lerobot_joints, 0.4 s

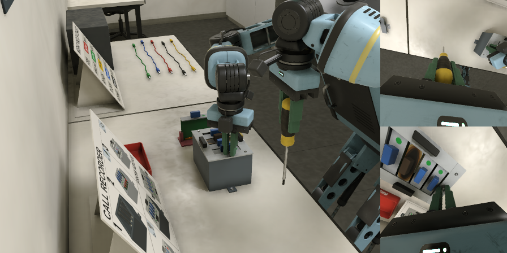R joints 104 -2 -81 78 -103 96 28, 477 83 117, 1 1 -100, -77 63 0, 9. L joints 134 61 -85 110 -73 107 -127, 436 313 312, -1 0 -100, 1 -100 0, 29. Torso joints 425. Base. Camera 794 965 702, -20 -85 -48, -97 25 -4
{"right_j1.pos": 103.7, "right_j2.pos": -1.8, "right_j3.pos": -81.5, "right_j4.pos": 77.9, "right_j5.pos": -103.0, "right_j6.pos": 95.8, "right_j7.pos": 27.6, "right_grip.pos": 8, "left_j1.pos": 134.2, "left_j2.pos": 60.5, "left_j3.pos": -85.4, "left_j4.pos": 110.2, "left_j5.pos": -72.7, "left_j6.pos": 106.8, "left_j7.pos": -126.8, "left_grip.pos": 26, "t1.pos": 424.8, "forward.pos": 0.0, "left.pos": 0.0, "turn_left.pos": 0.0}

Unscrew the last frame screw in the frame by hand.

{"right_j1.pos": 103.7, "right_j2.pos": -1.7, "right_j3.pos": -81.6, "right_j4.pos": 77.9, "right_j5.pos": -102.8, "right_j6.pos": 95.7, "right_j7.pos": 25.6, "right_grip.pos": 5, "left_j1.pos": 134.3, "left_j2.pos": 60.5, "left_j3.pos": -85.4, "left_j4.pos": 110.2, "left_j5.pos": -72.7, "left_j6.pos": 106.8, "left_j7.pos": -126.8, "left_grip.pos": 0, "t1.pos": 424.8, "forward.pos": 0.0, "left.pos": 0.0, "turn_left.pos": 0.0}
